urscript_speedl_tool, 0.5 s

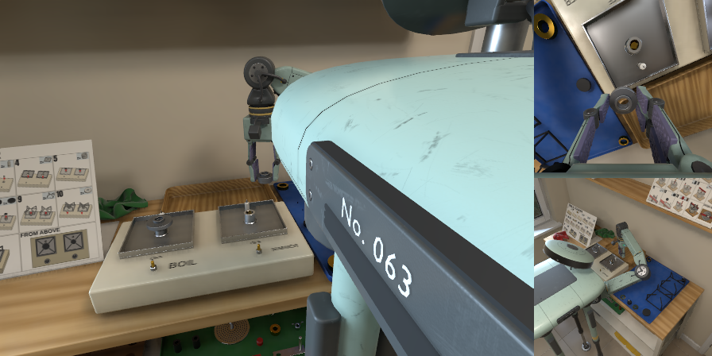R -16 279 698, 0 100 1, -97 0 24, 42. Base. Camera 443, -1 39 92, 100 4 0

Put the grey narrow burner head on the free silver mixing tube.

speedl(in_tool([0.114, 0.026, 0.007, 0.00, 0.02, -0.65]), a=5)
rq_move(174)
set_base([0.000, 0.000, 0.000])
